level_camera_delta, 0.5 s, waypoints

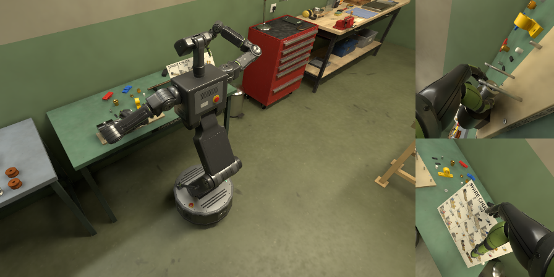R -36 787 1654, -1 100 0, -93 -1 37, 96, tips 15 -12 123, 21 106 124, 4 106 125, -13 107 122, -28 104 102. L -576 1066 1236, -65 75 9, 49 51 -70, 48, tips 15 -15 124, 24 -78 125, 6 -78 126, -10 -41 62, -22 -40 56. Base. Camera 1980, 0 71 71, 100 0 0

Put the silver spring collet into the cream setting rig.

R500500500t500500500i500500500m500500500r500500500l500500500 L509449505501504478468t500484500i500518500m500519500r500501504l501501503 B500500500
